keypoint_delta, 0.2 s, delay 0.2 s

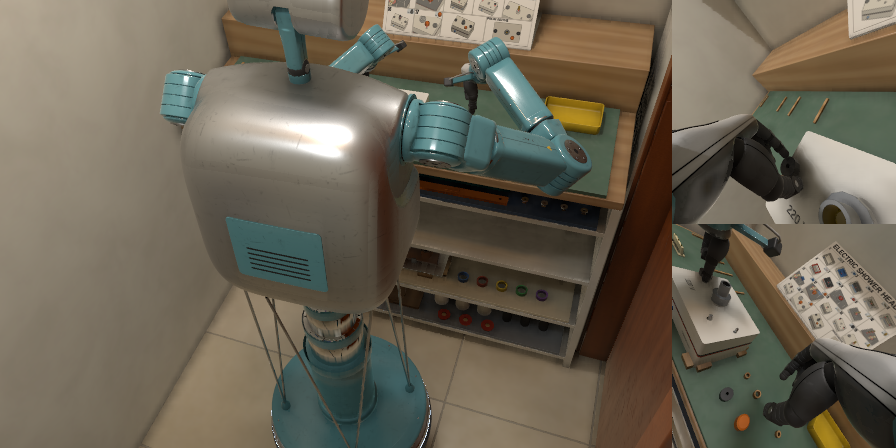R 223 1006 1260, 0 100 0, -1 0 100, 25, tips 15 19 124, 16 75 126, 6 44 74. L -56 1050 1397, 1 100 1, 71 0 -70, 19, tips 14 -23 124, 16 -71 125, 6 -44 74. Base. Camera 1984, -8 74 66, 99 10 0

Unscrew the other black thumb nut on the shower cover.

Rt500499500i500500500m500500500 L499500501494500499507500498t500500500i500500500m500500500
